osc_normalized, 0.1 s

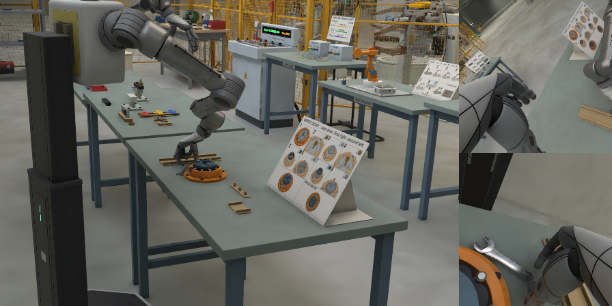R 439 -32 12, 0 0 -100, -64 77 0, 11, tips 17 31 122, 18 70 123, 7 47 80, -11 43 72. L 568 212 466, 0 0 -100, -64 77 0, 104, tips 9 10 133, 25 -112 135, 6 -113 135, -11 -113 131. Base. Camera -840 -1970 743, 59 76 -28, 79 -61 2

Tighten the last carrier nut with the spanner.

[0.004, 0.004, -0.007, 0.000, 0.000, 0.000, 0.79, 0.000, 0.000, 0.000, 0.000, 0.000, 0.000, 0.000, 0.000, 0.000, 0.000, 0.000, 0.000, 0.000, 0.000, 0.000, 0.000, 0.000, 0.000, -1.00, 0.000, 0.000, 0.000, 0.000, 0.000, 0.000, 0.000, 0.000, 0.000, 0.000, 0.000, 0.000, 0.000, 0.000, 0.000]
